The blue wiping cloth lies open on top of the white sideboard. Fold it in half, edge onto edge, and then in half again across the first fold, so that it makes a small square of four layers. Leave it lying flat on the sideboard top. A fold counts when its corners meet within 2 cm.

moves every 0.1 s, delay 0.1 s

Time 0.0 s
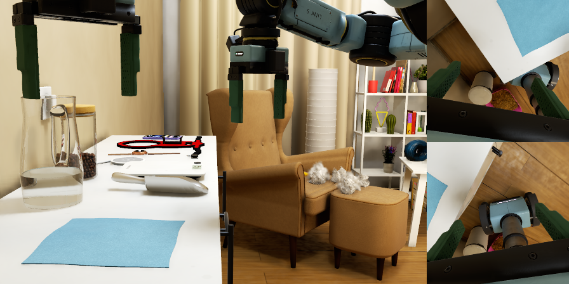C508 R521520457500600499571501570110e585481493 L464507378500600500571500570110e490448308

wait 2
L498500498500498500500
L495501494501496500500
L492501490502494501500
L489502487502492501500e503510489
L487504485502490500500e504511487
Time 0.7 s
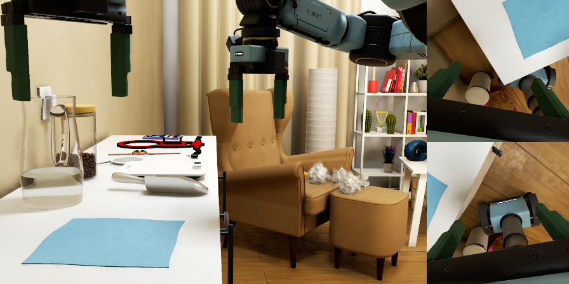C508 R521520457500600499571501570110e585481493 L462507375500600502566499575110e490451306

L485506483503487500500e504516485
L485509481503486500500e503521485
L485512481503485499500e502526486
L485515483504485498500e502529487
L486519486504485498500
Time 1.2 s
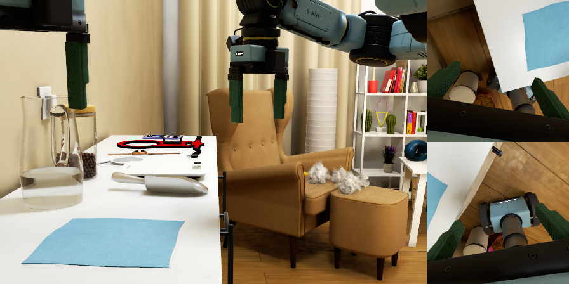C508 R521520457500600499571501570110e585481493 L454512366500600507545494589110e492461298

L488523491504485497500
L490526497503485496500e495536500
L492527504502487496500e493537505
L494528512502489496500e492536510
L495527520502490496500e489535518
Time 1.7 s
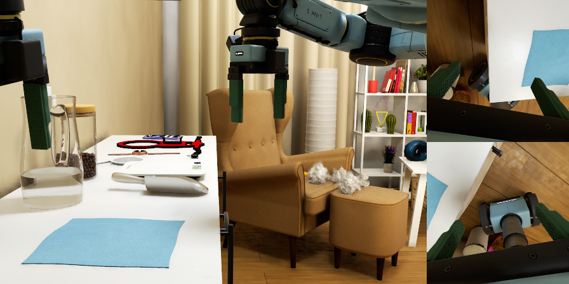C508 R521520457500600499571501570110e585481493 L448527365504599514518485597110e490484298

L496524528501492496500e487534524
L498521535500494497500e485528530
L499516540499495499500e484522535
L500511543498497500500e485517537
L501505545497498502500e485511540
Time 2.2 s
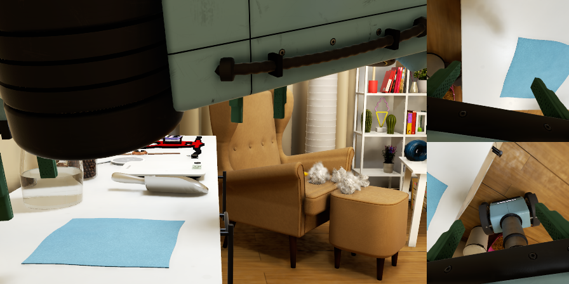C508 R521520457500600500571501570110e585481493 L447536382507599515507485599110e484497310

L502500545496499503500e486506541
L502495544496500505500e487500541
L501492541496500506500e489495538
L501489538497500507500e491492535
L502487534497500508500e493490532
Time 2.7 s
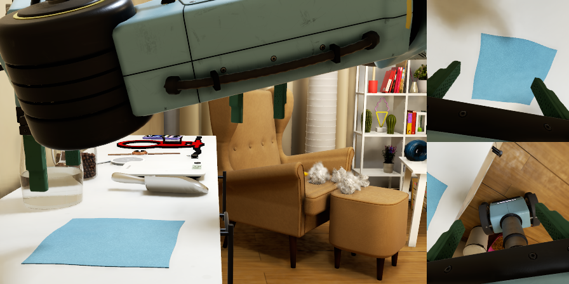C508 R521520457500600500571501570110e585481493 L447535405499600507506493600110e476499332

L502486530497500508500e495489529
L501486525497499507500e496488526
L501488520498499506500e497489521
L500490515499500505500
L500492511499500504500
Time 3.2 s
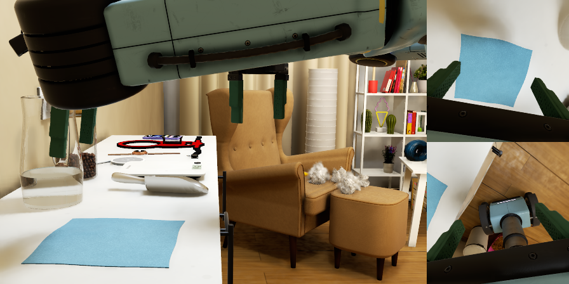C508 R521520457500600499571501570110e585481493 L448528419486599502506499600110e473493347

L501495507499500503500
hold
hold
hold
R480511490501496503489e489493491 L496508510500500501489
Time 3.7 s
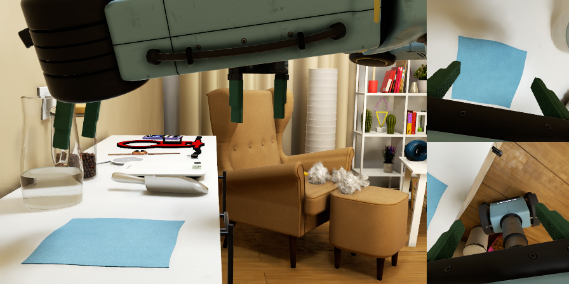C508 R521520457500600499571501570110e585481493 L448526422482598501506500600110e473492351

R460522480503490507468e477495479 L492517521500500502468
R450529476505485511500 L490524525500500503500
R450530476506482515469 L490525524500500504463
R455528478507479517500 L492523522500500506500
R460527481508477518474 L493523519500500506473
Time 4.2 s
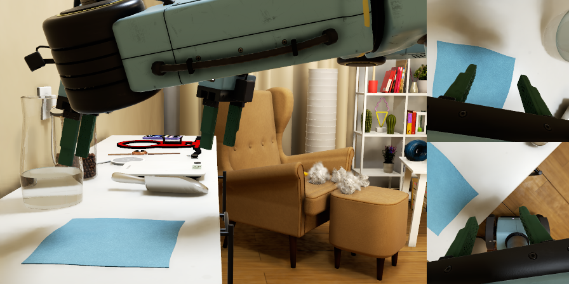C508 R500532446481598505552506585057e575482483 L444536433477597501506501600058e475495360

R465527484508477518500 L493524516500501506500
R471527486507478518492 L494524514500501506492
R478528489506479517500 L496526510500500505500e504508507
R484528492506481515500 L497527507500500505500e504508505
R492518495504489509500 L498517503
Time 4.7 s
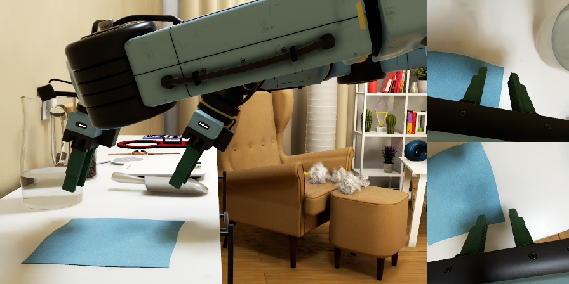C508 R484547439450587503513504599034e573491479 L441549440468595500506502600034e477500367

R498507498501496503500 L499506501
hold
hold
R500515499 L500512501
R500529498 L500524500
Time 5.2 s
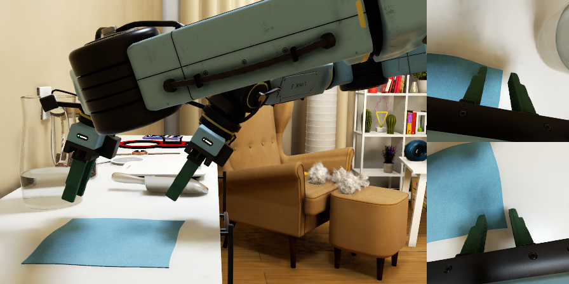C508 R483552438446584502506502600034e574495479 L441554441466594500507502600034e478502368

R500530498 L501527500
R500521499 L500520500
R500511500 L500510500
L500504500
hold
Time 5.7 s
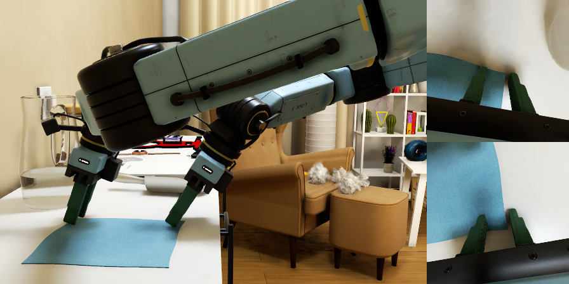C508 R483561437445584501506502600034e574500477 L441562441466594500507502600034e480506368

hold
R500506500500501500491 L500505500500500500491
R500507500500501500483 L499506500500500500483
R501507502500500499500
R501506504500500498491 L500505501499500499491
R501506504500500498500
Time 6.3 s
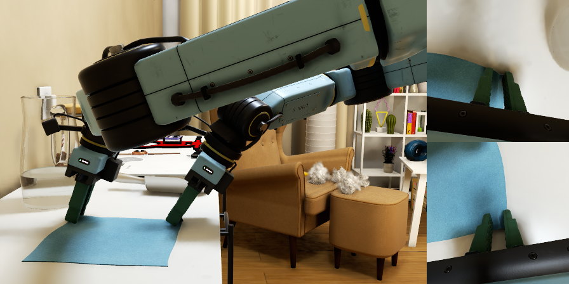C508 R483561437444583500506504600011e574501477 L441562440465594500507503600011e480506369

R500505504500500499495 L500504501499500500495
R500504503500501499500
L500503500
hold
hold
R501491498501500499500 L500489496501500499500
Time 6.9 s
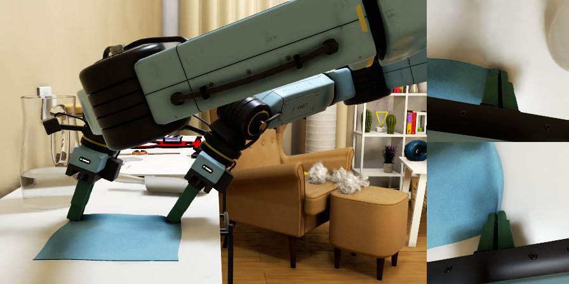C508 R483561437445583500507504600003e575501477 L441562441465594499507504600002e480506369

R501478494502499499500 L500475492
R500468485502498500490 L499466484502499500500
R501468478502498500500e491485493 L500467476503498500500e490486471
R502474471502498499500e489489488 L499473468502497500500e491487465
R502482465502497499500 L499481463501497499500
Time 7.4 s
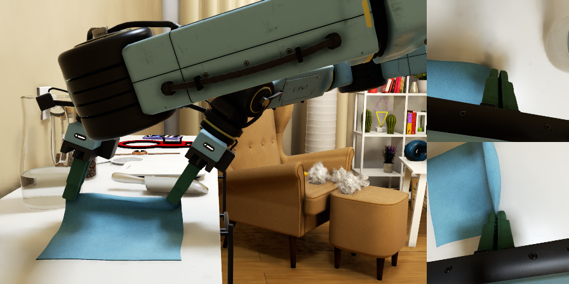C508 R483549432445584501505501600002e572494476 L441550434465594501505500600002e476501360

R501491462501496500500 L499491459500496499500
R502500462500497500500 L499501458500496500500
R502513465500497500500 L499515462500497500500
R501523471500497500500 L499524468500497500500
R501527481 L499529479
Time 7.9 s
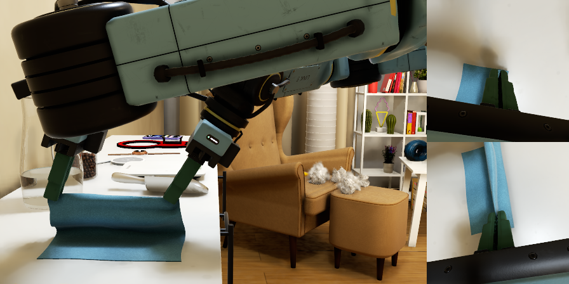C508 R484547412445584500499500600002e566493466 L441547414466594500499499600002e475499340

R501525491 L499527489
R501515497 L499517496
R501506500
hold
hold
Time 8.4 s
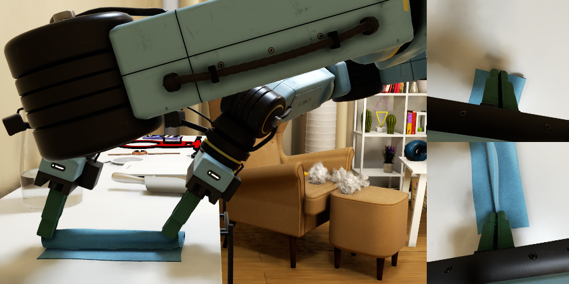C508 R484556407445584499497500600002e565498461 L441557408466594500498499600002e477502335

R501503503 L499503504
R501506504 L499506506
R501506503 L499505504
R500503500499499499513 L499503500500499500513
R500501496497499499500 L499501496
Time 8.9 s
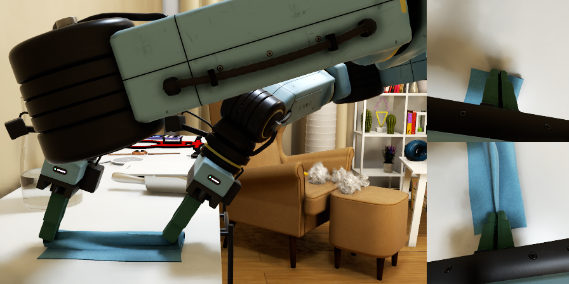C508 R484558407445584499497500600002e565499461 L441559409466594500498499600002e477503336

R500500494495500500528 L500500493500500500522
R500499493495501500500 L500499492
R500497493496500500532 L500497492500500500505
R500492495497500500500 L500492495
R500489499498500500510 L500489499499500500484
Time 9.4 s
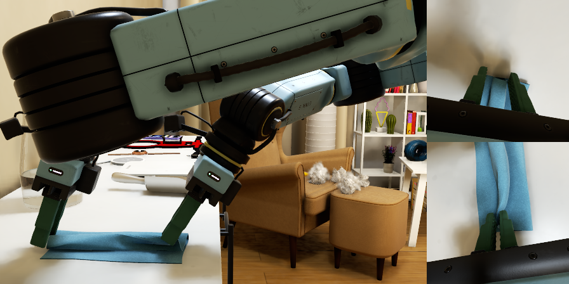C508 R484556404446584492497508600022e565500462 L440558405466594499497499600034e477502333

R500491506 L501491509498500500500
R500497512500500500478 L501497516497500500474
R500505512 L500505514497500500500e498502519
R500512506 L500512507497500500500e499502513
R500517502 L500517502
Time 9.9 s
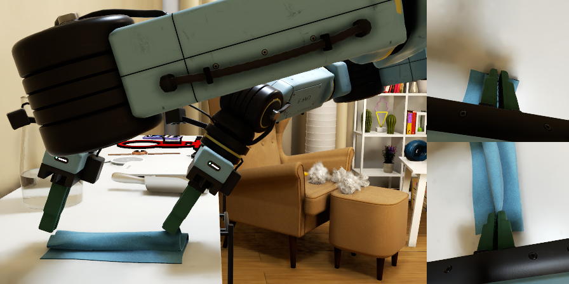C508 R484555408446583491497509600003e566499464 L441557410466594496497504600004e476502339

R500517500 L500517500
R500510498 L500511498
R501505495500500500514 L500504496500500500513
R500504493 L500504493
R500504493501500499525 L499504492500500500521
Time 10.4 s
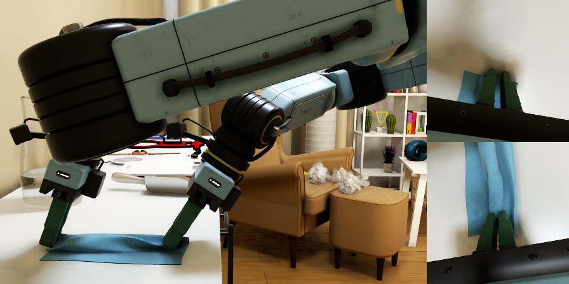C508 R484560406445583491497509600012e567502463 L441562410466594495497504600016e476504340

R500505496503500499500 L499505493502500500500
R500506499505500499500 L500506496505500500500
R500505499504500499500
hold
R500505500
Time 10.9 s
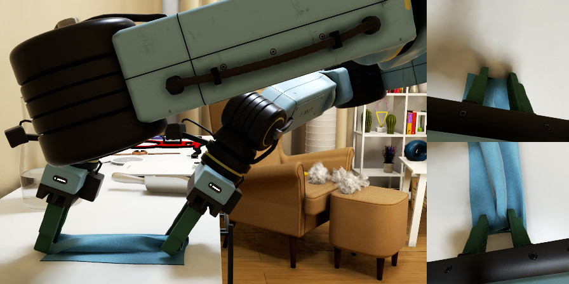C508 R484560405445583496497503600030e565501460 L441562408465594500497499600030e477503336

hold
R501502500 L500504498500501499500
R504487504500500498500e501495507 L500493499499506498500
R507470509500501497500e502485514 L500481500498513497500
R512461515500501495500e503477519 L500476503497524495500
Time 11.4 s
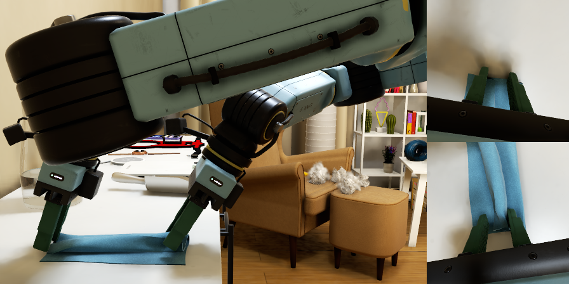C508 R485556406446584496497503600030e565500461 L440560408467594501503501600030e477503335

R516464518500501493503e504477519 L501480503495533494500
R517470521501501492500e507480520 L501487503495537493500
R518473524501501492505e508482520 L501491503495537493503
R521475526501501493500 L501493503494537493500
R523476528501501493503 L502496503494537493500
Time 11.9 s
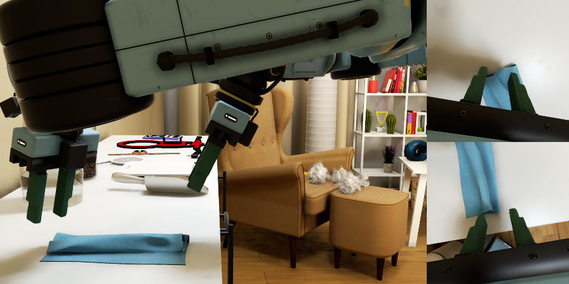C508 R494539417457590498499502600036e568489472 L441551409482598508561505579033e476497333

R525476532501501492500 L502498503495537493500
R528477536501501492503 L502500501495537493500
R532476542501501493500 L501502501495537493500
R535476546500501493500 L501504501495535494503
R536477548500501494500 L501505501496528495500
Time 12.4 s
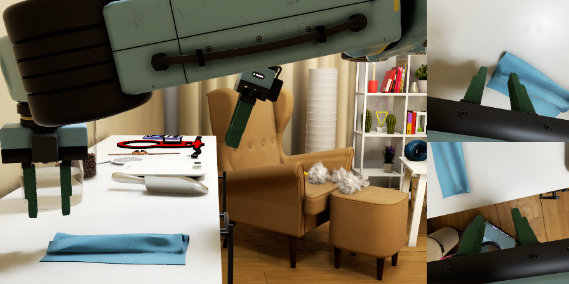C508 R509526436468595500501500600042e578480486 L442551410500600505598499522033e475496339

R533481543501501495500 L501506500497521496500e499498511
R521488527 L501504499498512498500
R507496509500500498503
hold
hold
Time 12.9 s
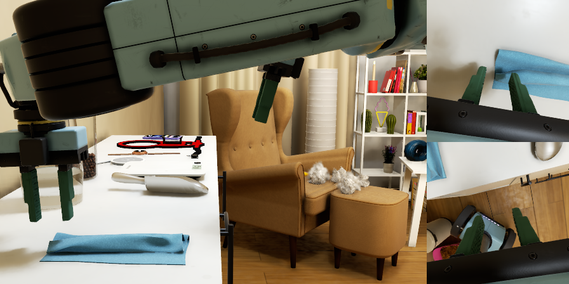C508 R520519450474597500502500600045e592475498 L442553410506600500600494496036e474496344

hold
hold
hold
R485508483500500502497 L500498500501493501500
R471515465500500503496 L500496500502485503500
R464520455500500504500e463514468 L499496498503478504500
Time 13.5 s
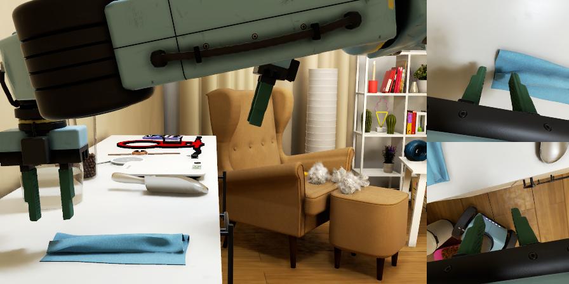C508 R514522444472596500502500600041e585477493 L442552410503600502600497507036e474496342

R463521455500500506497 L499496498504472505497
R466522459500500507500 L500496498505468506500
R468521462500500508500 L501498497506466507500
R472521466500500508500 L501499496506465507500
R475519471500500508496 L500499496505465506500
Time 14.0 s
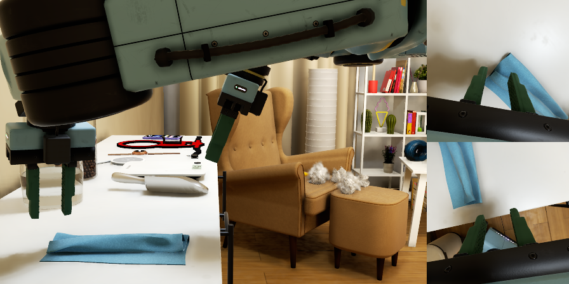C508 R498533424463593501502500600038e572483479 L442551409489599509583504556033e475496335

R478519476500500508500 L500500496505465506500
R481521478500500508500 L501502495505465506500
R483522480500500507500 L501504495506465507497e501501495
R485523483500500507500 L501505495505465507500
R489527488500499507500 L501507496505470505500
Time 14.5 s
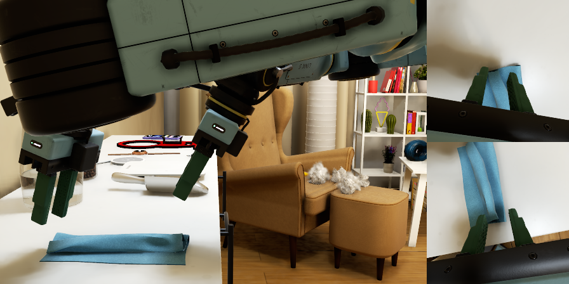C508 R487544412451587501502500600034e566489466 L443551406472596506531503595030e476497331

R492527492500499505497 L501509497504476504500
R496518495500500503500 L500506498502486503500
hold
hold
hold
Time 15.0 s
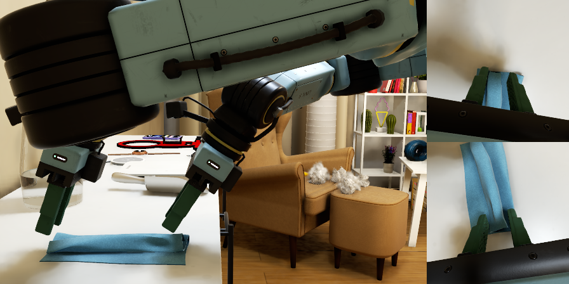C508 R484553408445584501502500600031e565496462 L443554405466594501502500600030e477500331

hold
hold
R500506502500500500493 L500508501500500500495
R500512504500500500492 L500515502500500500494
R500513504 L500516502
R500510501500500500490 L500511501500500500490
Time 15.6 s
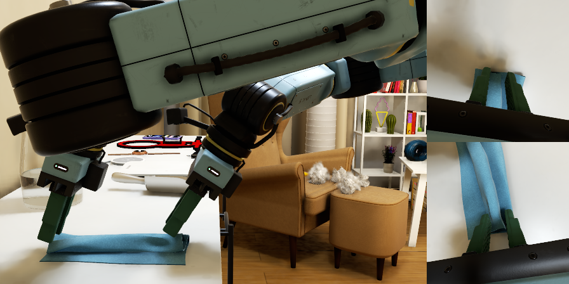C508 R484556409446584501502500600023e565497462 L443558406466594501502500600024e477501332

R500507499 L500507499
R500504498500500500494 L500503499500500500493
R500502498 L500501499
R500501498500500500495 L500501499500500500495
R500501499
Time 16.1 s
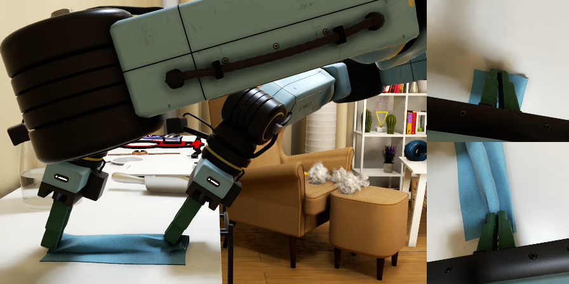C508 R484559409445584501502500600002e565499462 L443561406466594501502500600002e477502332

R500501500 L500499499
hold
L500498500
R500499500
hold
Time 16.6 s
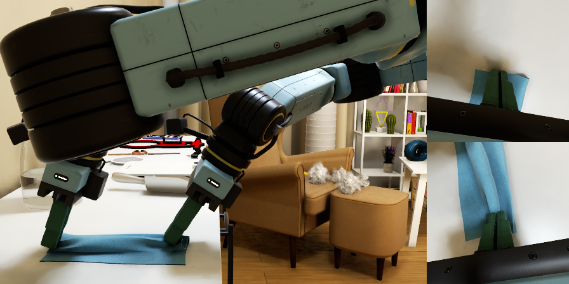C508 R484559409445584501502500600002e565499461 L443560405466594501502500600002e477502332

R500500500
hold
R500498501 L500498501
R500489504 L500488506
R500479508e502492509 L500478513
R501476515 L501476522
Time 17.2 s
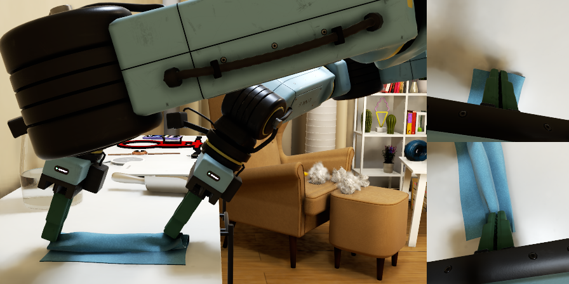C508 R484554411445584501502500600002e566497464 L443555408466594501502500600002e476501334

R501479520 L501479530
R500486525 L501486535
R500493526 L500492537
R500499527 L500499535
R501502523 L501503528
